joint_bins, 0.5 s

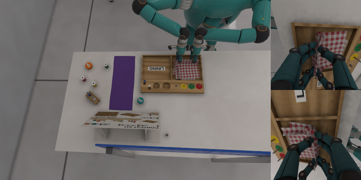R joints 137 93 -112 140 -94 67 74, 401 -247 52, 18 0 -98, -98 -1 -18, 0, tips 0 -10 146, 12 5 147, -12 6 147. L joints 128 17 -82 94 -92 84 104, 401 -150 50, 18 0 -98, 98 0 18, 0, tips 0 11 146, 12 -5 147, -12 -5 147. Torso joints 367. Base. Camera 1070 -409 1216, -35 -10 -93, -5 99 -9

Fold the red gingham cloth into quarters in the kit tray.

121 128 126 134 115 124 137 1 128 128 128 128 128 128 128 128 128 125 126 124 133 122 125 135 0 128 128 128 128 128 128 128 128 128 128 128 128 128
